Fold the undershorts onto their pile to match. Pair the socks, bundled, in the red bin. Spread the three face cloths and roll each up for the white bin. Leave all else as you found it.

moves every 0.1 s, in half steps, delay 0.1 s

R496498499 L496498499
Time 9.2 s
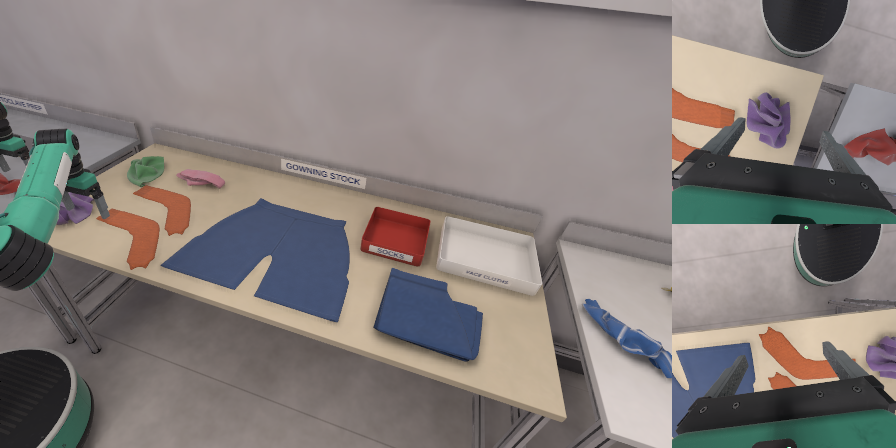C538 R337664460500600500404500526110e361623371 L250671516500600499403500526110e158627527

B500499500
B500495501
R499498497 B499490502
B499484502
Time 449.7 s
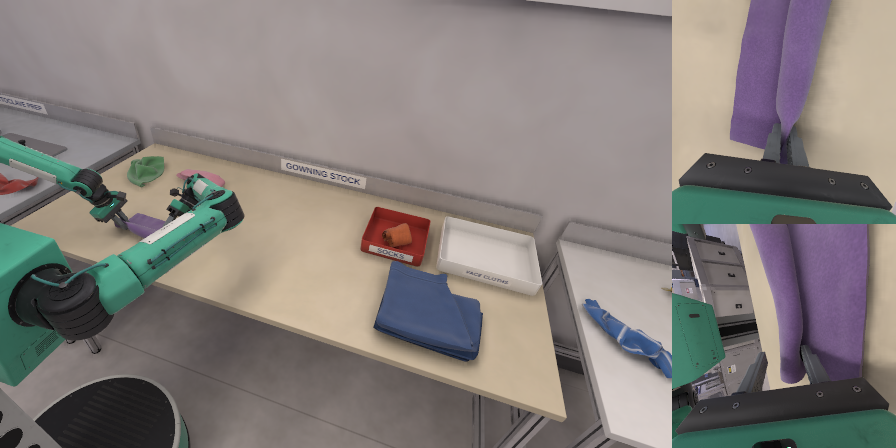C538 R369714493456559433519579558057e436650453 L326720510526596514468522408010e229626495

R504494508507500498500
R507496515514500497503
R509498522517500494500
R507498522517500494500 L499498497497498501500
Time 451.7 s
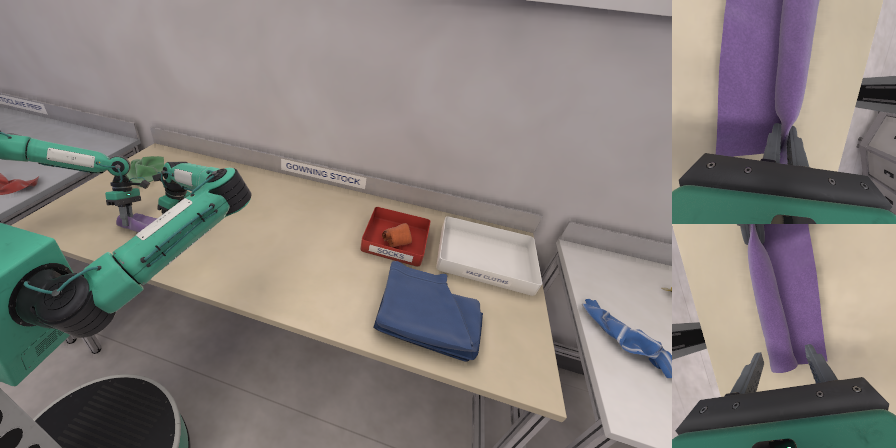C538 R373709502476597491532517593061e445626441 L326719511506590456471460413010e242637502

R502496501529500491500 L501496498478500509500
R501496498524500492500 L501496498478500507500
R498498495520500492500 L500498500476502508500
R496500492515500495500 L499498502473500509500
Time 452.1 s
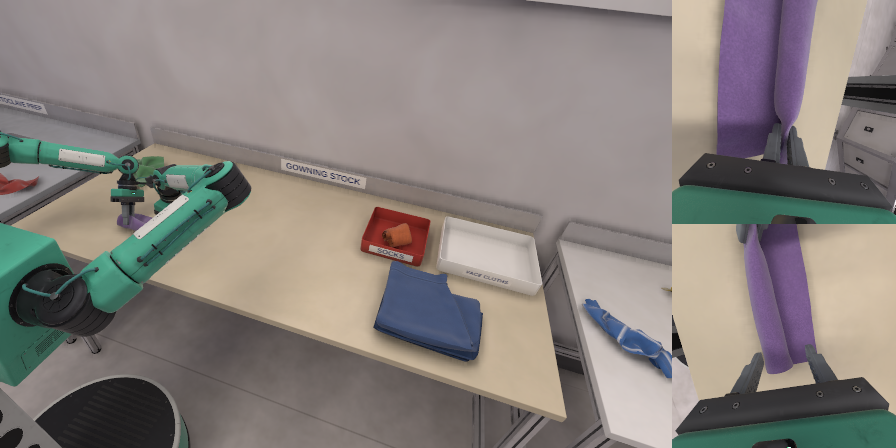C538 R373708503482598510532496595061e445619437 L327718511502582442474445421010e247641503

R496502488512500496500 L500500500473500509500
R495504483510500497500e495484496 L500500500473500509500
R493504478510500497500 L500500500473500509500
R493504478510500497500 L500500500473500509500
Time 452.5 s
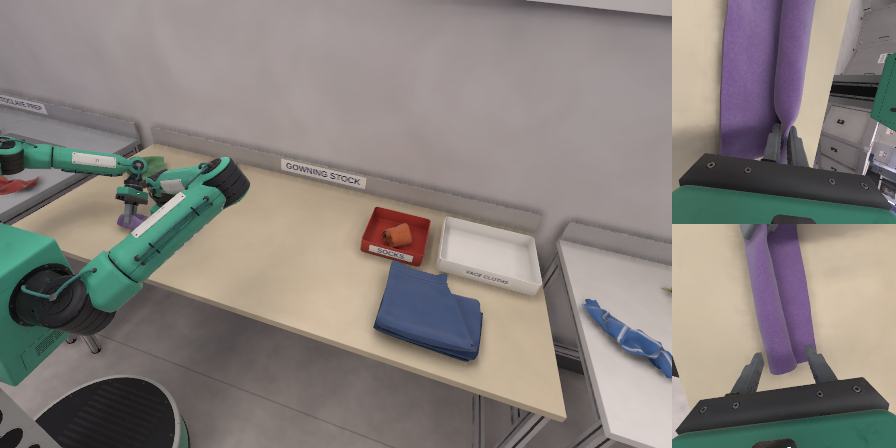C538 R372709501485597520532486594061e445615436 L327718512497569428478429433010e254647505

R495502485 L500500500
R498500493
hold
L499498497497500501500
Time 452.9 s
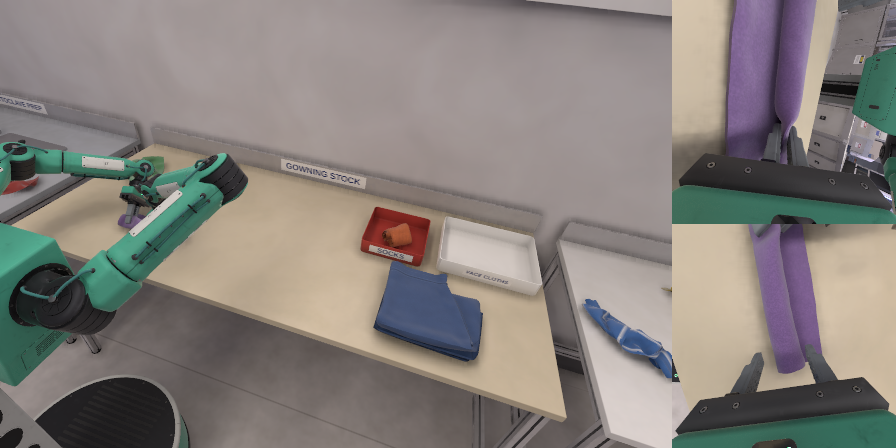C538 R371709498487596524531481593061e444613435 L327719513494560420481421442010e259652505

hold
hold
hold
hold
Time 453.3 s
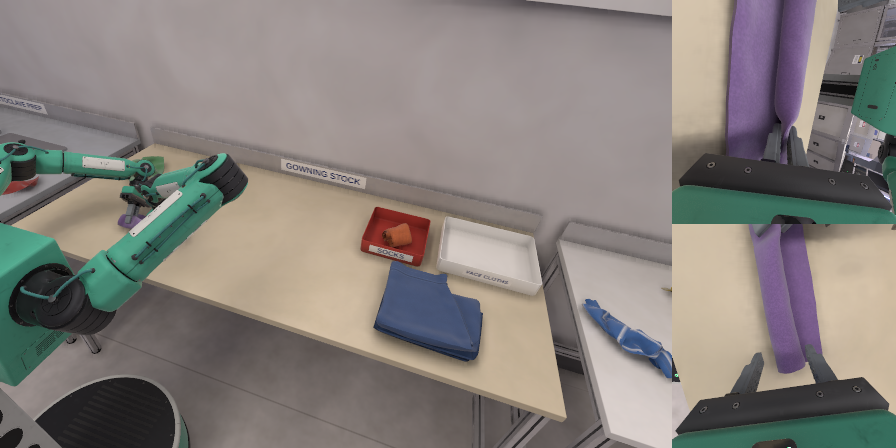C538 R371709498487596523531482593061e444613435 L327719512494559420481420443010e259652506

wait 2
R502512507505500498506
R504528512507500498505
R503536510 L499498497
R503534503
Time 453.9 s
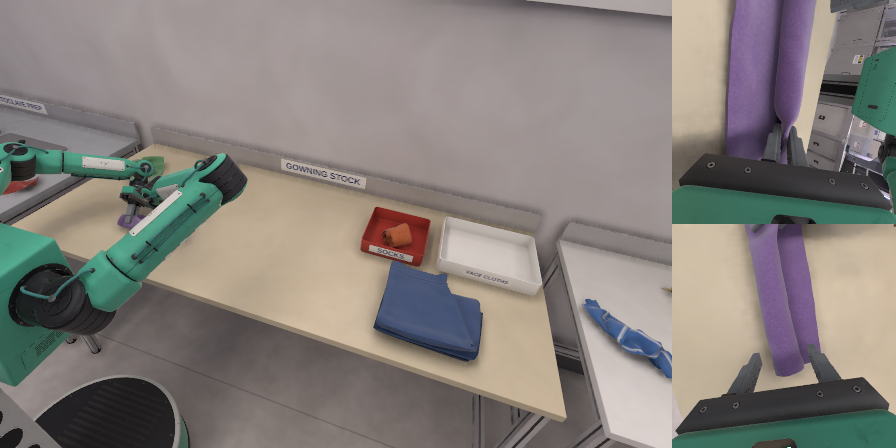C538 R372712500487596526531479593066e444614436 L327719512494559420481420443010e259652505

R501530498
R499524497501500498485e502524511
R499514497
R499506497
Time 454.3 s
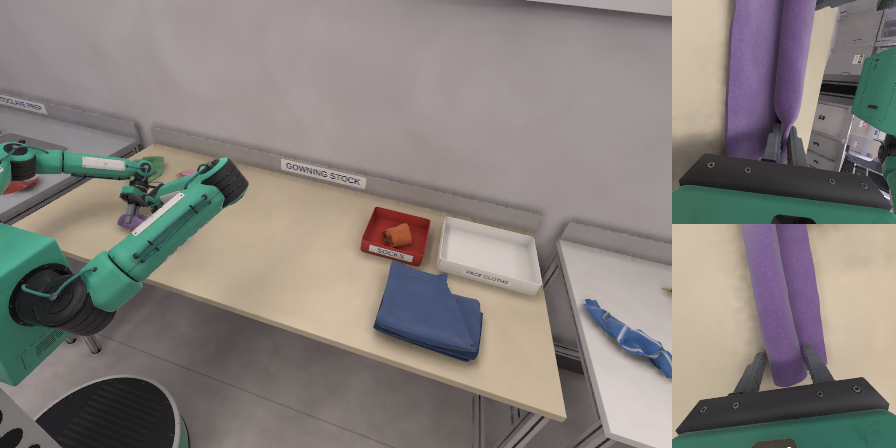C538 R372719500488596526531479593051e444619438 L327719512494559420481420443010e259652506

hold
hold
R498498499500500500494
hold
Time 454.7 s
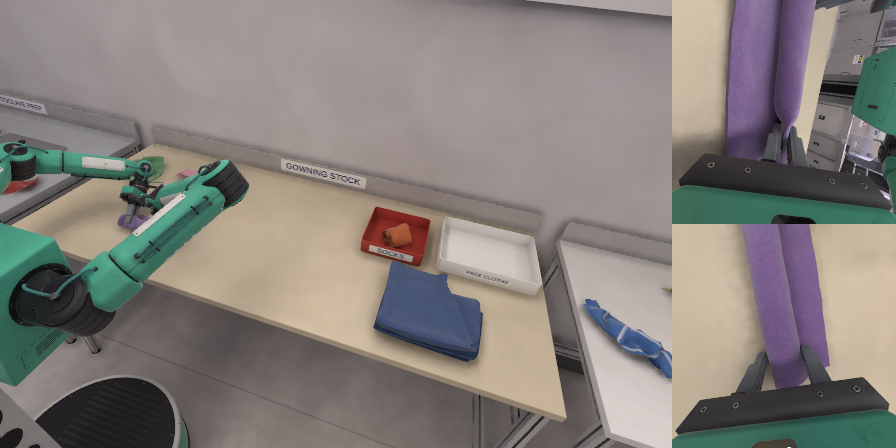C538 R372720500488596526531478593051e444620439 L327719512494559420481420443010e259652505

R501500498
R501500498502500501493
hold
R499500497500500500500
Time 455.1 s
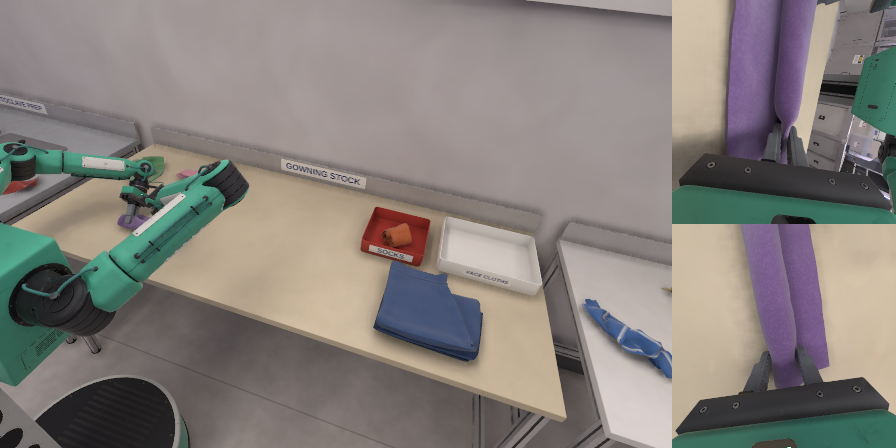C538 R372720500488596527531478592038e444620439 L327719512494559420481420443010e259652506

hold
hold
R501498498500500500494
hold
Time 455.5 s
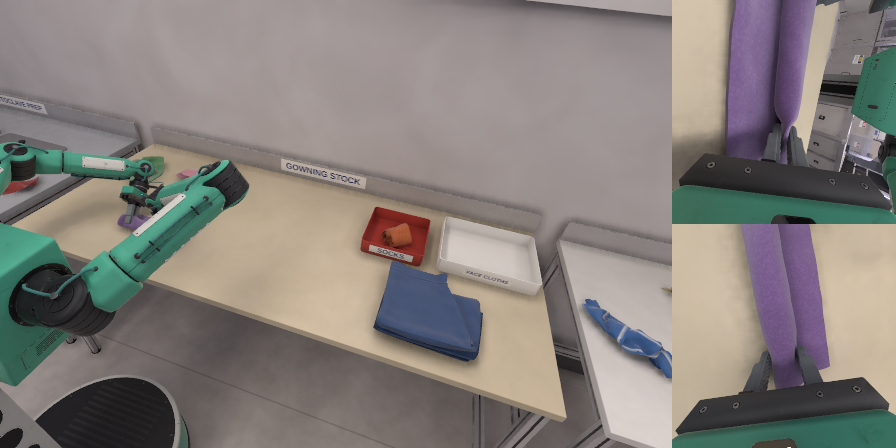C538 R372721500488596527531478593038e444620439 L327719512494559420481420443010e259652505

R499498497500500500490
R499498497
R499498497500500500490
R501494498
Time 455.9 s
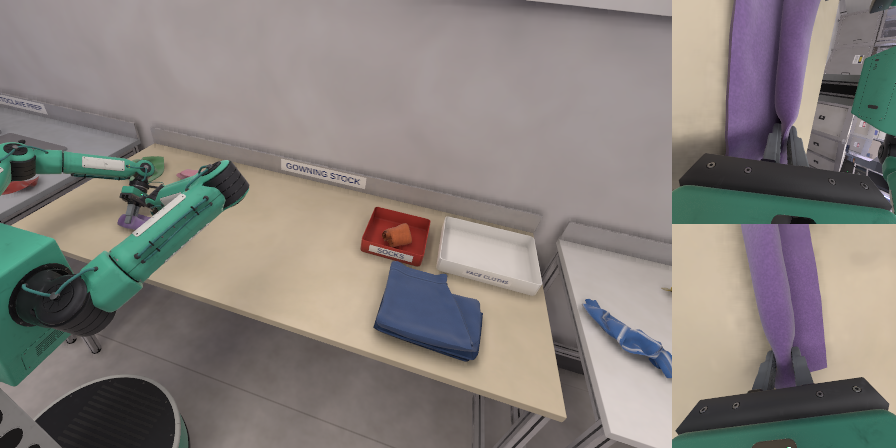C538 R372720500488596526531478593023e444620439 L327719512494559420481420443010e259652505

R501494498500500500492
R501494498
R499494497
hold
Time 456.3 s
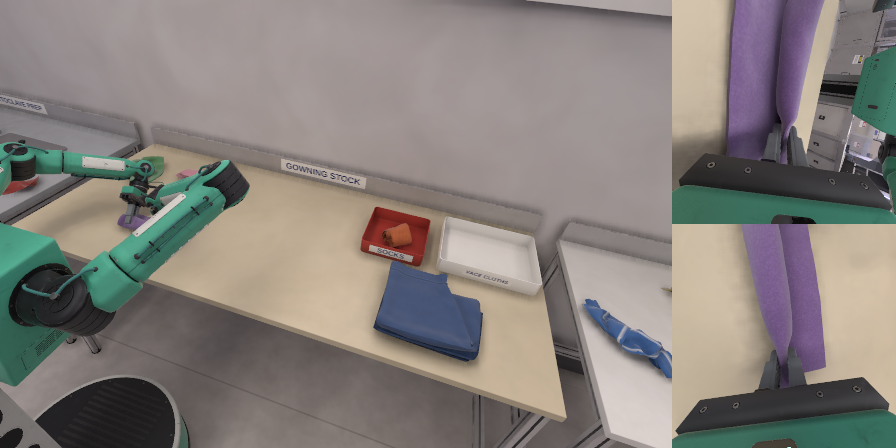C538 R372719500488596527531478593011e444620438 L327719512494559420481420443010e259652505

R499498497500500500495
hold
hold
L497490490500500500512
L494482483502500501530e496482500
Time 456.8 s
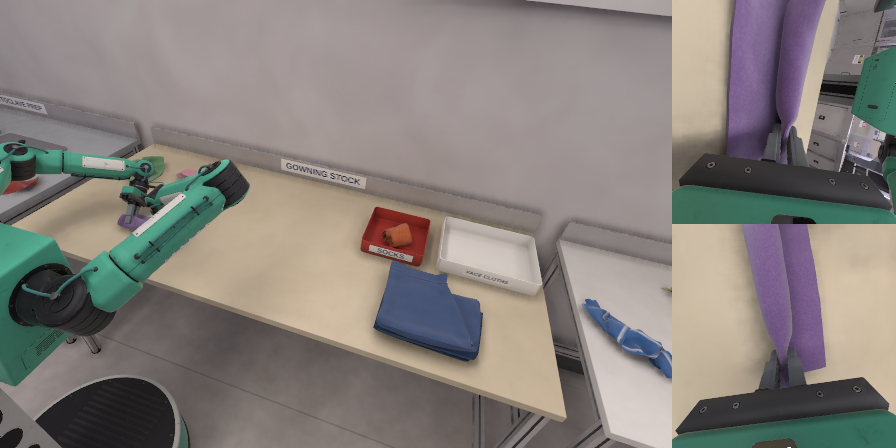C538 R372719500488596527531478593011e444619438 L327718512494559420481420443011e259652505

L493478485
L495484490500500500519
R500498500 L500486496
L501490498501500498504
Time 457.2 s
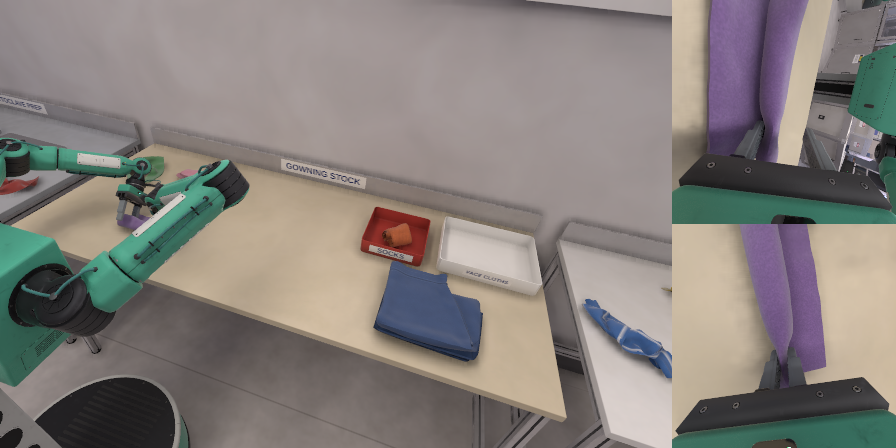C538 R372719500488596527531478593011e444619438 L326715510494560420481421442058e256648505

L502494507508500496500
L505496517515500495500
L508496520517500495500
R501500498498500499500 L508498520517500495500
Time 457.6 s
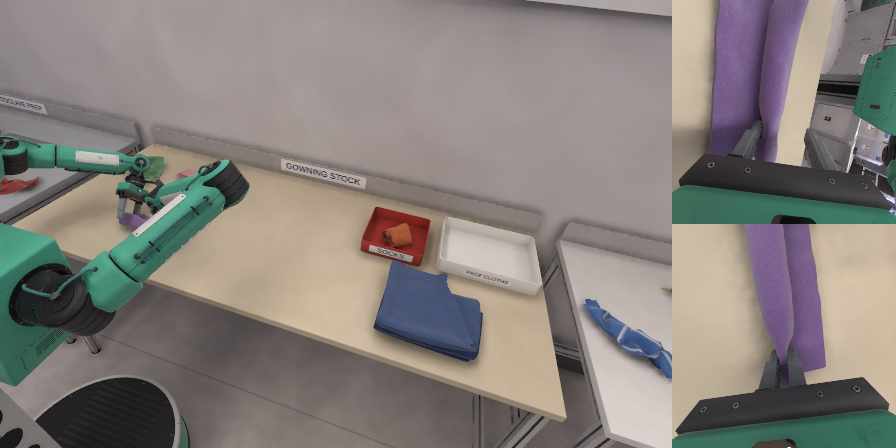C538 R372719500488596527531478593011e444619438 L327714512496565424479425437061e256647505

R501500498489500502500 L507498515519500494500
R499498497480500508500 L505494510522500493503
R499498497475500510500 L502492507522500493500
R501498498473500509500 L500488504520500492500
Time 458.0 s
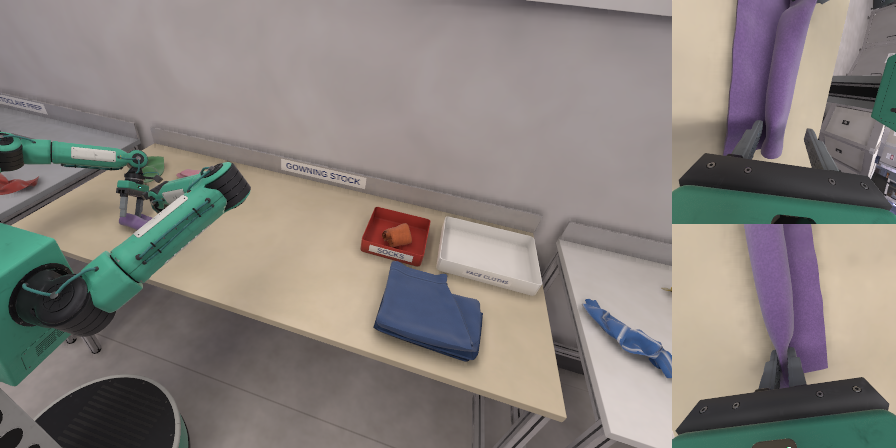C538 R372719500485597517532488594011e445621439 L328713516498575434476436427065e254643505

R500496500471500509500 L500488504520500492500
R499496502471500509500 L502488505522500493500
R499496502472500511500 L503488503522500493500
R500496500473500509500 L501490503522500493500e483478494
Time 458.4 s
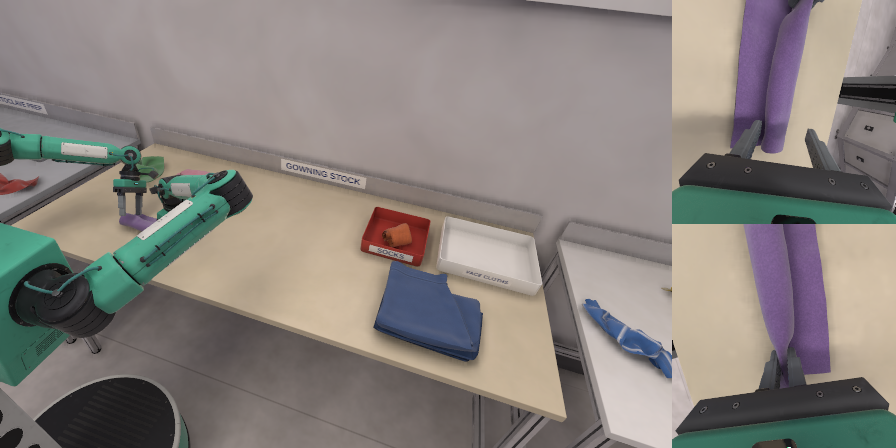C538 R372719501478598497532510594011e445628441 L328711517503584446473449418064e249638503

R503496499476500508500 L501492503522500491500e482472491
R500496500478500507500 L501494503525500490497e477478492
R500496500478500507500 L501494503527500491500
R498498499478500507500 L501492503527500491500
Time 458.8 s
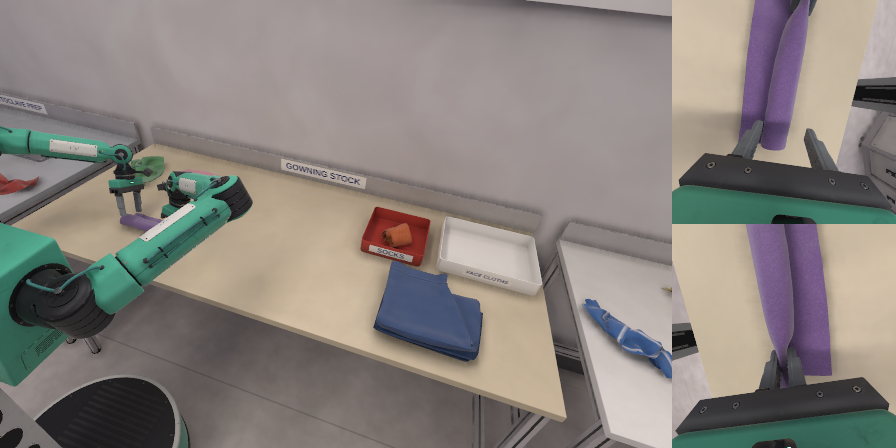C538 R372718501473594481531528591011e444633444 L329710518508592462470466411061e244633501

R501498498478500507500 L501494503527500491500
R501498498478500507500 L501494503527500491500
R501496498480500508500 L501494503527500491500
R500496500478500507500 L501496503527500491500
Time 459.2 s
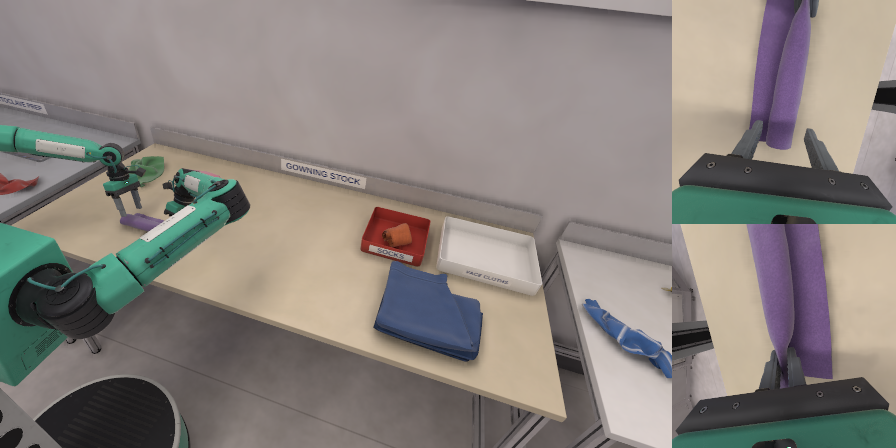C538 R372718501468589467529543586010e442638447 L329709519514597481468486406061e238628499

R500496500478500507504 L501496503527498491500e483476487
R500496500478500509500 L500498500526498493500
R501498498476500508500e476526519 L501496498522500493500
R503498499473500509500 L500498496513500494500
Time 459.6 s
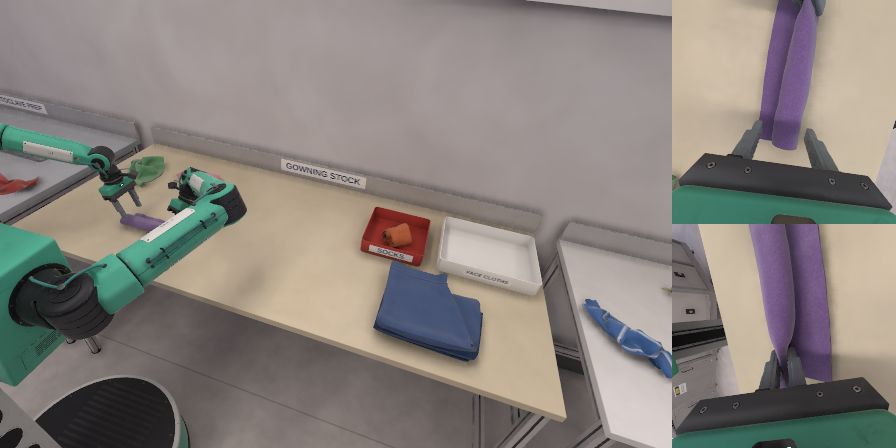C538 R372717502463580454526557578011e439644450 L329709520520598500468506405061e234623496

R500500500471500509500 L498502495510500495500
R500500500471500509500 L498504495511500498500
R500500500473498509500 L498504493511500498500
R502500501475500510500 L499504491510500497500
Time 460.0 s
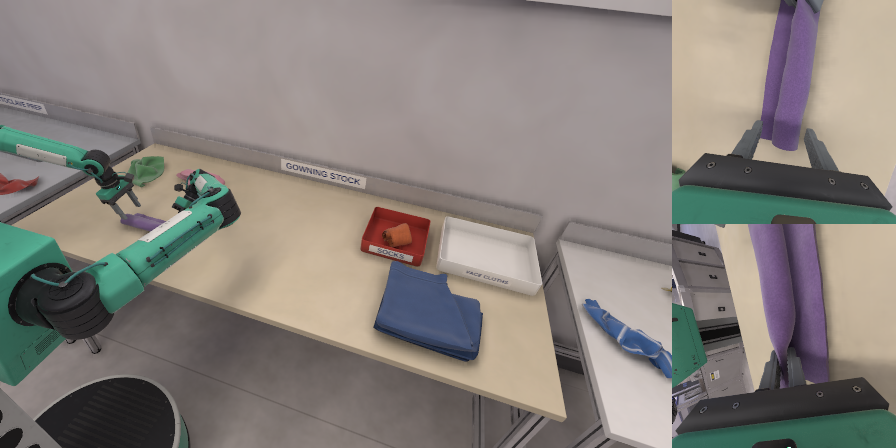C538 R373718502458565437521575563011e432652455 L329710519524597509468517407061e231621495

R501500498483500506500 L498502493505500498500
R501500498
L501498498
hold
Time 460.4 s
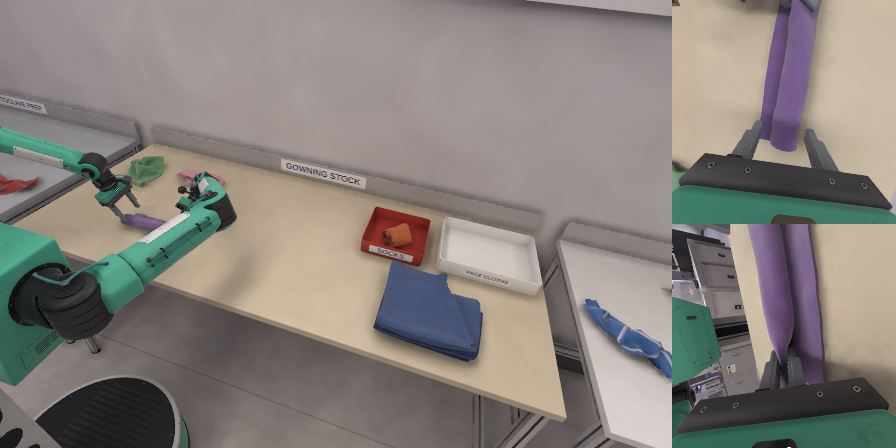C538 R373718503456559433519580557011e429655457 L329710519525596511469519407061e231621495

L501502498500500500506
L501514498504500500500
L500526500507500498500
L500532500
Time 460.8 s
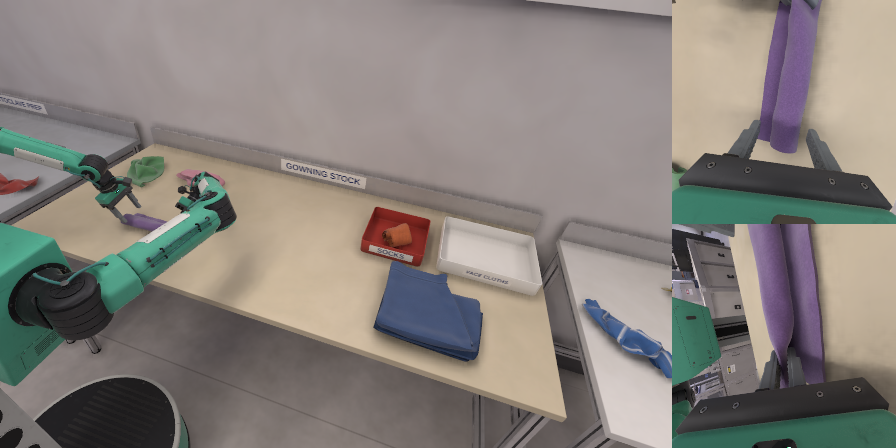C538 R373718503456559433519580557011e429655457 L329712519525596513469521407067e231622495

L500534500501500498497
L501532498500500500500
L501524498500500500485
L501512498
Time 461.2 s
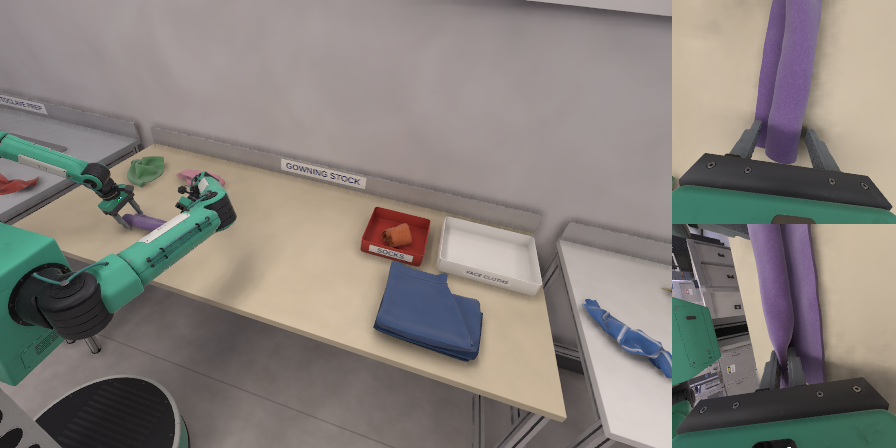C538 R373718503456559433519580557011e429655457 L329720519526596514469522408051e232626497

L501504498500500500492
L501502498
L501502498500500500493
hold
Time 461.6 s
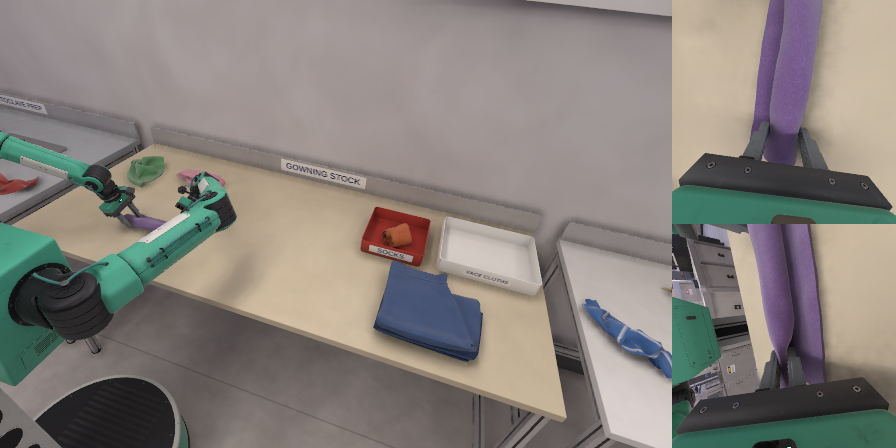C538 R373718503456559433519580557011e429655457 L329721519526596514469522408036e232626497

L499500497502500501493
hold
L501500498500500500490
L501498498500500500490
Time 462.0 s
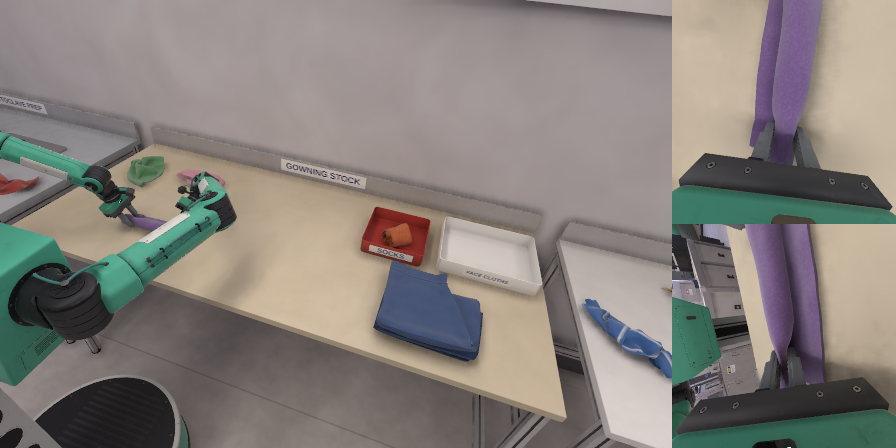C538 R373718503456559433519580557011e429655457 L329721519525596514469522408021e233626497

L501496498500500500492
L501494498
L501494498500500500492
hold
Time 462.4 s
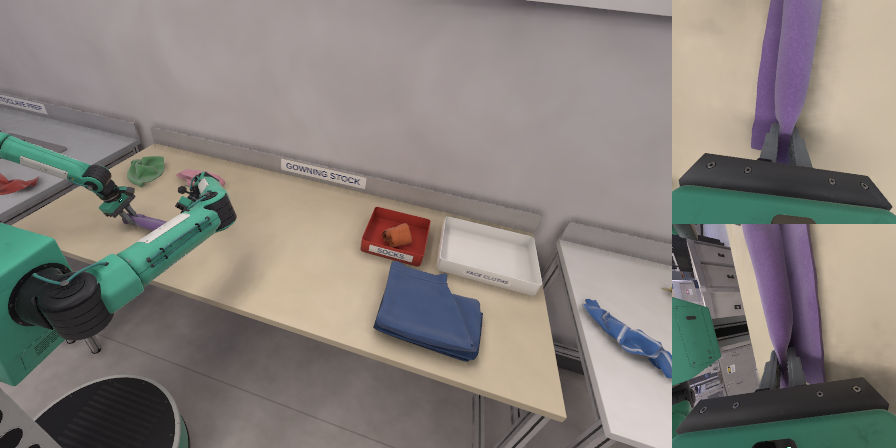C538 R373718503456559433519580557011e429655457 L329721519526596514469522408013e232626497

L499496497
hold
hold
L501498498
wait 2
R498490489500500500511
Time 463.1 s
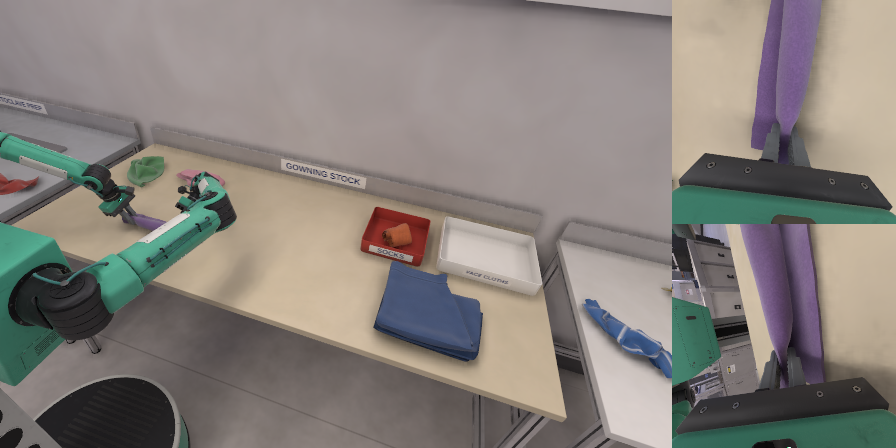C538 R373718503456559433519580557011e429655457 L329720519526596514468522408013e232626497

R495482483500500500529
R495478483
R498484489500500500519
R500486494
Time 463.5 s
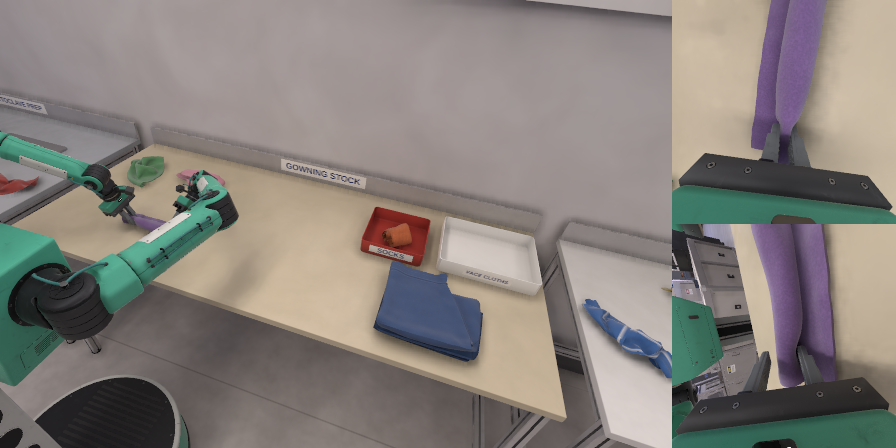C538 R372715500456560433519579558040e431653455 L329720519526596514468522408013e232626497

R501492498500500500503
R504494508507500498500
R506496517515500495503
R508498520517500494500e493478502
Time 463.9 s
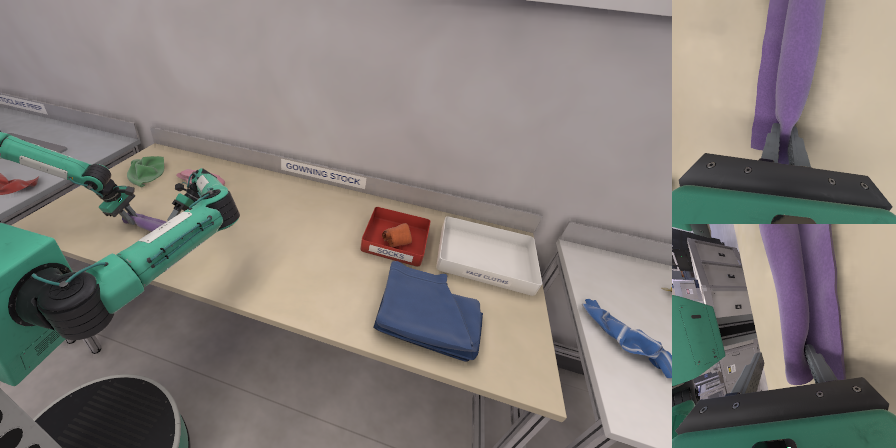C538 R372713501456561434520578559061e432652455 L329720519526596514468522408013e232626497

R507498522517500494500e493482502 L499498497500500500500
R505496517519500494500e501484498 L499498497490500505500
R505494510522500493500 L499498497478500507500
R504492506522500493500 L501498496473500509500
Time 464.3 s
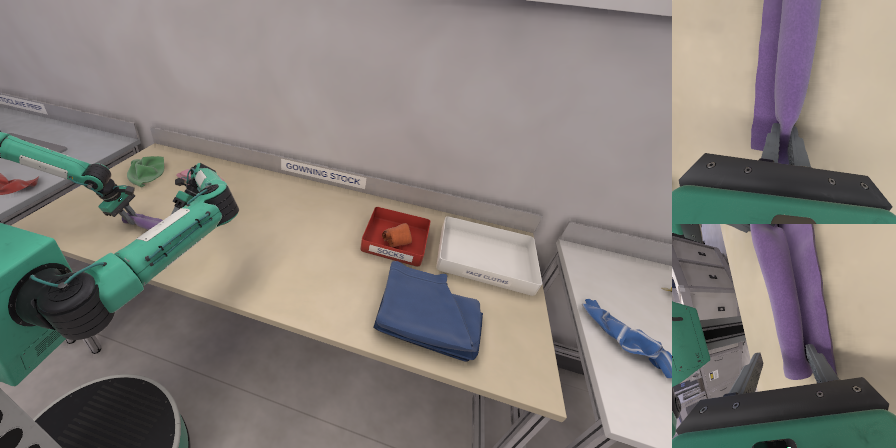C538 R374713505459571442523569569064e432647455 L329720519524596511468519407012e233626497

R502488505522500493500 L503496499473500509500e524512511
R503488503520500492500 L502496501473500509500
R503488503520500492500 L502494501473500509500
R501490503522500493500 L500494500471500509500
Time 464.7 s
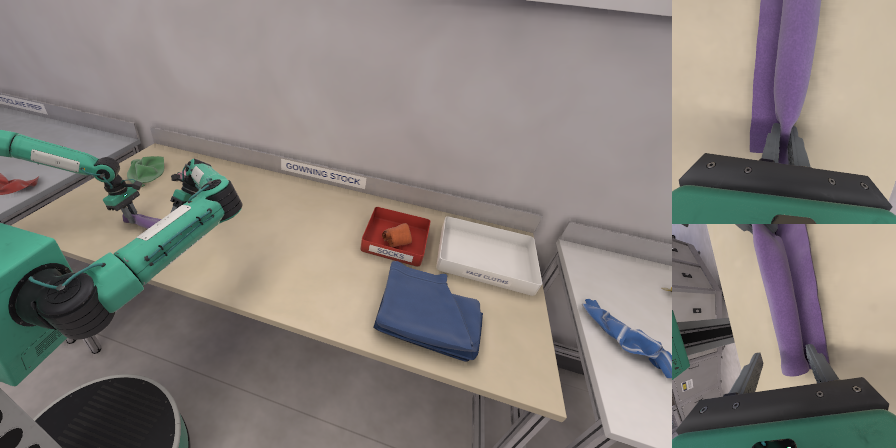C538 R374711507464582455527555579064e436640451 L329720519517598490468496405012e238630499

R501490503522502493500 L500496500471500509500
R501492503524500494500 L502496501476500508500
R503492503524500492500 L501496498478500509500
R501494503527500491500 L501496498478500509500
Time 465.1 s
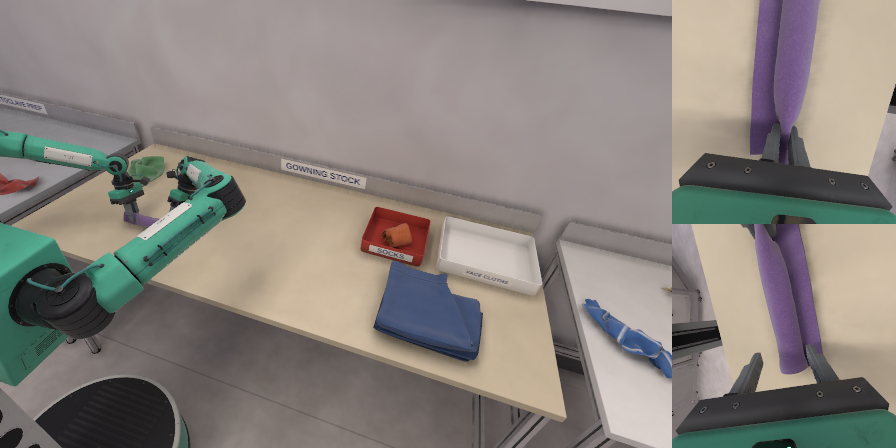C538 R375710508468589468529541586064e439636448 L329719520512596474468479408012e241634501

R501494503527500491497e510472485 L501498498478500507500
R501494503526500493500 L500498500478500507500
R501492503527500491500 L499496497478500507500
R501494503527500491500 L499496497480500508500
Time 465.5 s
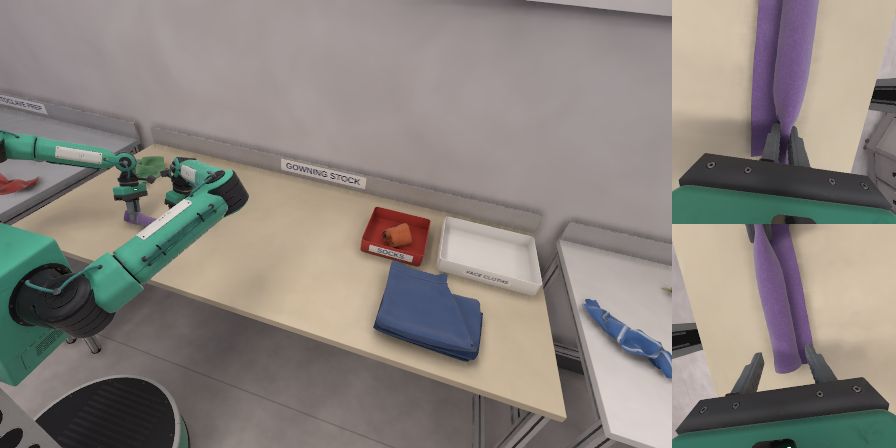C538 R375709509474596486531522593061e442629444 L329719520507591459470463412012e246637503

R499494502527500491500 L498496499480500508500
R500496500526500493500 L500498500478500509500
R500498500526500493500e500472487 L500496500478500509500
R499498497522502493500 L501496498476500508500
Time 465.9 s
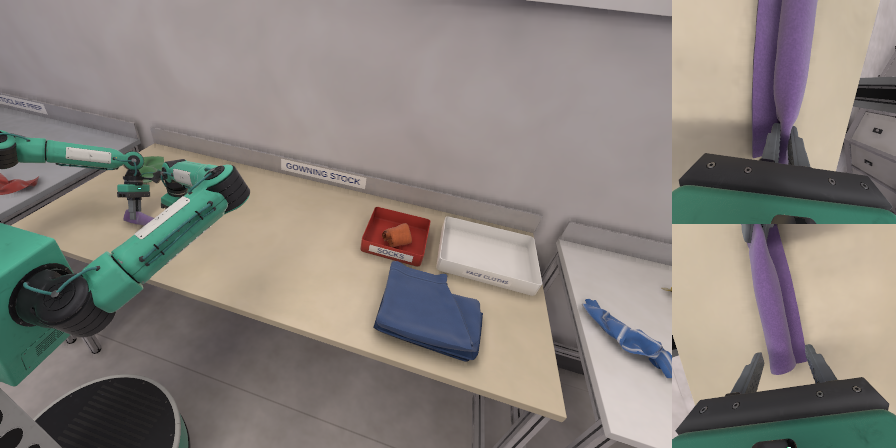C538 R375708510481598505532501595061e444624440 L329718520503584446473448419012e252642504

R496498492515500495500 L500496500473500509500
R498502489510500495500 L500500500473500509500
R499504487510500497503 L500502500472500511500
R495504483510500497500 L500502500471500510500
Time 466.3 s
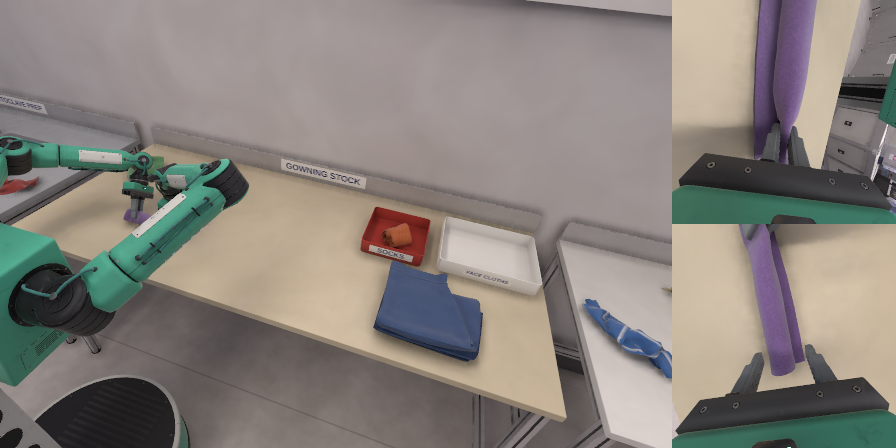C538 R375708509485597517532488594061e444618438 L330718521498573431476433430012e259648505

R494504481510500497500 L500500500473500509500
R496502488507500498500 L500500500483500505500
R498498495
hold
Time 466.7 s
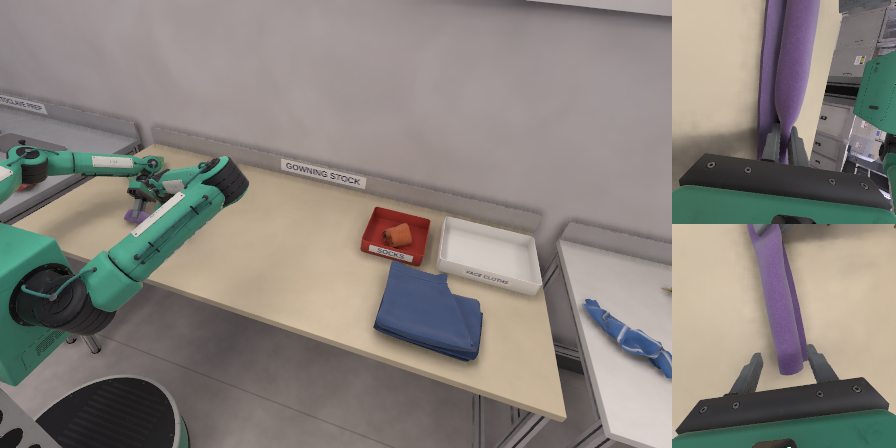C538 R374709506487596524531481593064e444616437 L330719521494560420481421442012e267655505

hold
hold
hold
R504514508503500499503
R505528517505500498500
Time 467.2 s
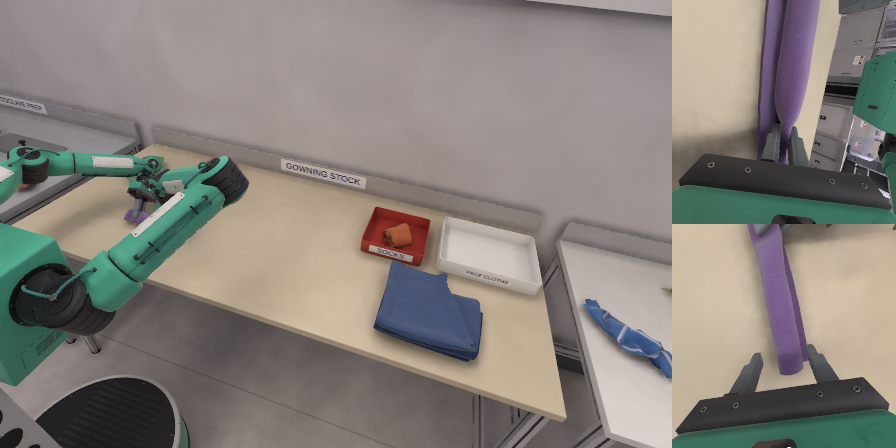C538 R374709506487596524531481593064e444616437 L330719521494560420481421442012e267655505

R504536512505500498497
R501536503503500499496
R499530497
R499522497500500500486
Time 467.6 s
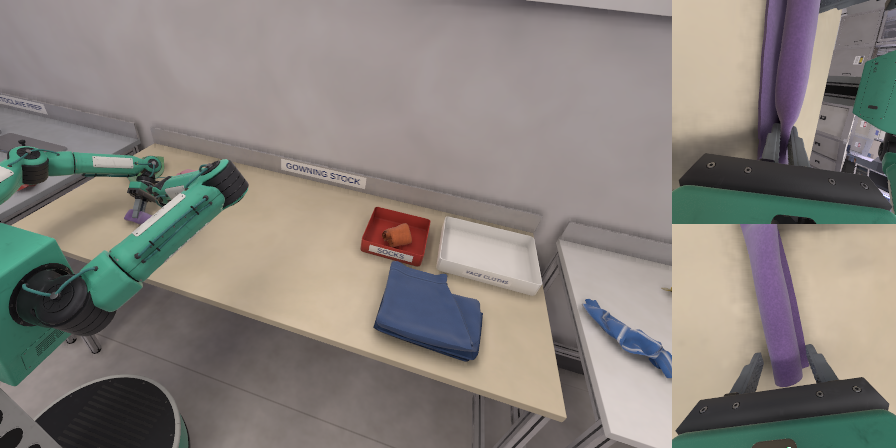C538 R375717509488596526531478593063e443620439 L330719521494560420481421442012e267655505

R499514497
R500506500
hold
hold
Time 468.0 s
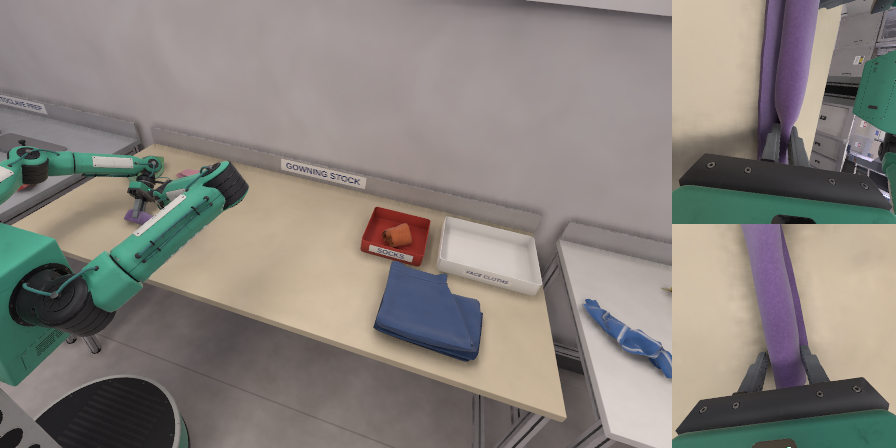C538 R375720509488596526531478593049e443622441 L330719521494560420481421442012e267655505

R499498497500502500494
hold
R499500497e497500503
Re497500503
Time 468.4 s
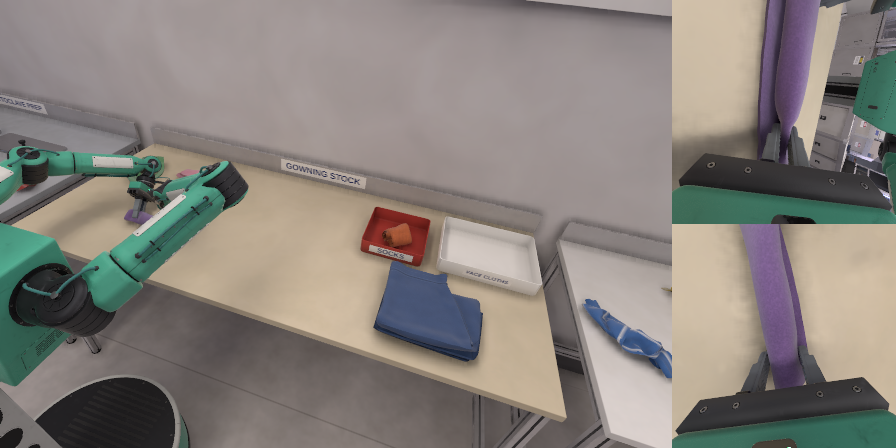C538 R375720509488596526532479592043e443622441 L330719521494560420481421442012e267655505

R501500498500500500494
hold
hold
hold
R499500497500500500493
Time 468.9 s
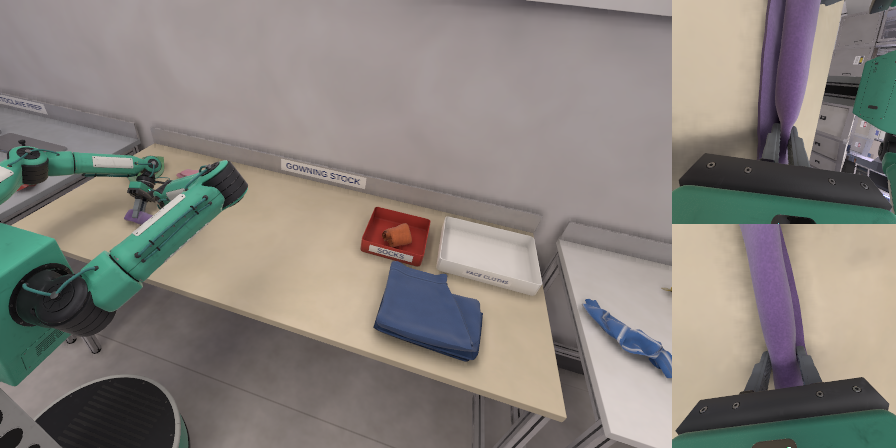C538 R375720509488596526532479592037e443621441 L330719521494560420481421442012e267655505

hold
hold
hold
R499498497500498500490
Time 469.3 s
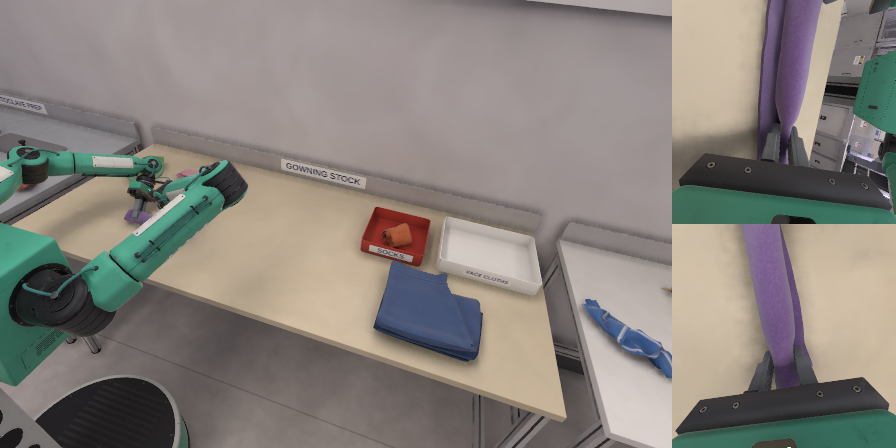C538 R375721509488596526532479592030e443621441 L330719521494560420481421442012e267655505

R499496497500498500490
R501496498500500500491
R500494500
R499492497501500498493
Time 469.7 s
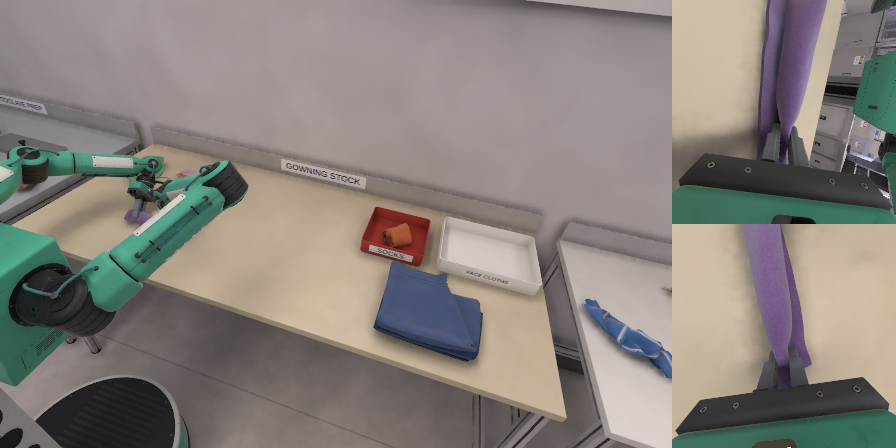C538 R375720509487596526531479593014e443621440 L330719521494560420481421442012e267655505

R499494497
R499496497
hold
R500498500502500501495
hold
